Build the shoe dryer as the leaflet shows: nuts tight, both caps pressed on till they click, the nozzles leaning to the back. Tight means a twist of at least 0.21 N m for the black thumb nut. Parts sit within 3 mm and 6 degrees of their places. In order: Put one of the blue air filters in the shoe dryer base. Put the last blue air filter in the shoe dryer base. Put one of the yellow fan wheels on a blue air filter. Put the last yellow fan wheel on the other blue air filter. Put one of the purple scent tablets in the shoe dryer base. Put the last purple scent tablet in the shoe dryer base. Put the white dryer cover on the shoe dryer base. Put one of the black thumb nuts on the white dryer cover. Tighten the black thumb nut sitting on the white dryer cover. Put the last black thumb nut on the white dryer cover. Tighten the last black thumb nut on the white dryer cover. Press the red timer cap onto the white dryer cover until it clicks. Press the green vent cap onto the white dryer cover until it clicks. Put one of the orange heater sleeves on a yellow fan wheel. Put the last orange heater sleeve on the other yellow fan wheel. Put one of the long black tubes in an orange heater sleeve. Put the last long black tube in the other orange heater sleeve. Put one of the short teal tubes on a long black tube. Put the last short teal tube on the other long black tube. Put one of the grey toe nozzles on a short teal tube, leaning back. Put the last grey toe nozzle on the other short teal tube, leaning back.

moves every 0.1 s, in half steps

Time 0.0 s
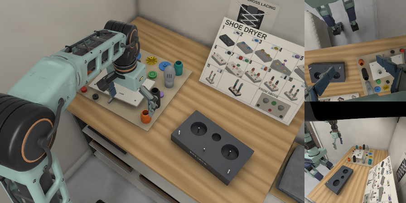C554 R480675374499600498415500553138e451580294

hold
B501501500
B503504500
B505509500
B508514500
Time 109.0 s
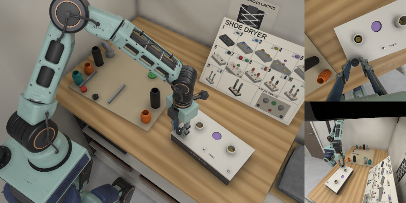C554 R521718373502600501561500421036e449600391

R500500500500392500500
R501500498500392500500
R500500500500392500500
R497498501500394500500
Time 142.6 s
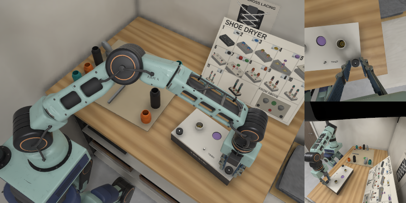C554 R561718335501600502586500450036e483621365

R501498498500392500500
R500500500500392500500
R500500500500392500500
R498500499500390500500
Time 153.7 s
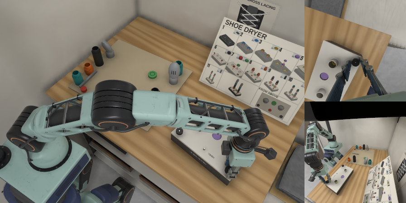C554 R560717334502600500493500400036e479616329

hold
hold
R500500500500500500480
hold
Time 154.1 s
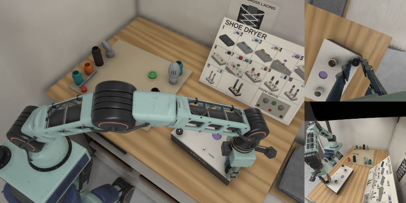C554 R560717334502600500496500400033e479616329

hold
hold
hold
hold
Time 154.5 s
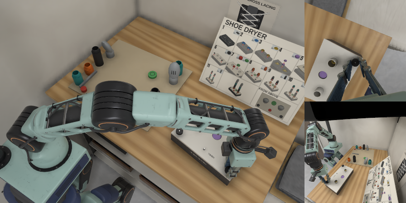C554 R560717334502600500496500400027e479616329

R499500502500514500500
R499500502500532500500
R499500502500564500500
R499500504500594500500
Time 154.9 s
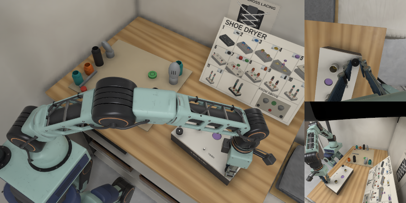C554 R560717334502600499461500408027e479615331

R499500504500606500500
R499500504500612500500
R501500504500610500500
R501500504500610500500
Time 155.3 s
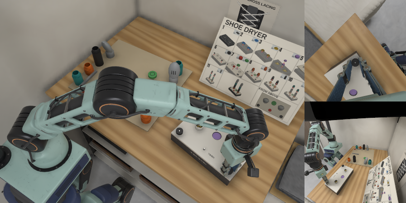C554 R560717334501600498409500458027e479614337

R501500504501610498500
R501500504501610498500
R501500504501612498500
R501500504500612500500
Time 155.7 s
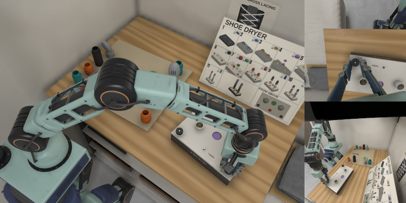C554 R560717334499600498412500547027e480614342

R501500504500612500500
R501500504501612498500
R501500503501610498500
R501500503500610500500
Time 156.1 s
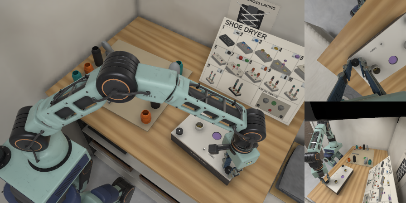C554 R560717335498600499476500597027e480614348

R501500503500612500500
R501500503500608500500
R501498503500610500500
R501498503500610500500
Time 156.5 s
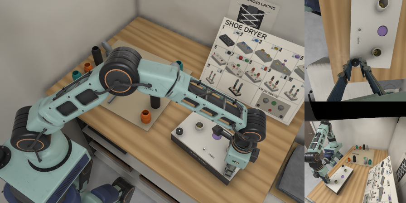C554 R560717334498600501556500583027e481616354

R502498501500612500500
R502498501500610500500
R502498501500608500500
R501498503500608500500
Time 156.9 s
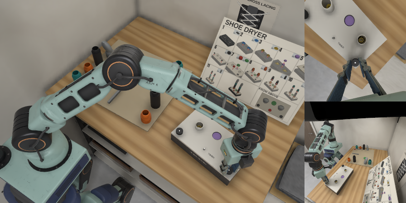C554 R561717334499600502597500524027e482618360

R501498503498610499500
R501498503498608499500
R501500503500610500500
R501500503500610500500
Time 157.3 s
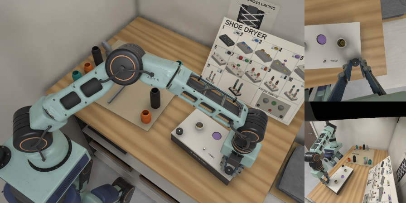C554 R560718334501600502577500436027e483621365

R501500503500608500500
R499500502500610500500
R499500502500610500500e503522528
R499500502500604500500
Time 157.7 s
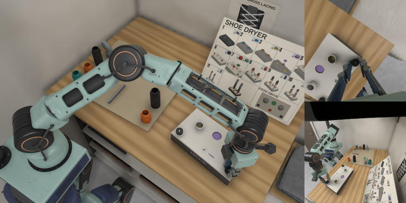C554 R560718334502600500505500400027e484625370

R499500502500578500500
R499500502500546500514
R499500502500520500509
hold
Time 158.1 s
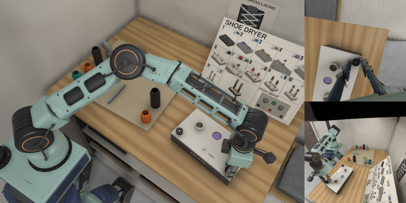C554 R560717335502600500474500403036e484627373

hold
hold
hold
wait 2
R500500500500488500500
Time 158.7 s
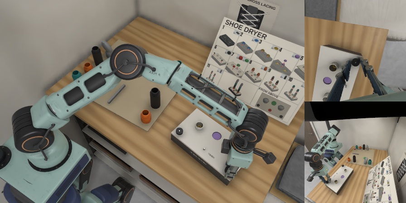C554 R560718334502600500475500403036e484627373

R500500500500472500500
R500498500500438500500
R500498500500408500500
R500498500500394500500
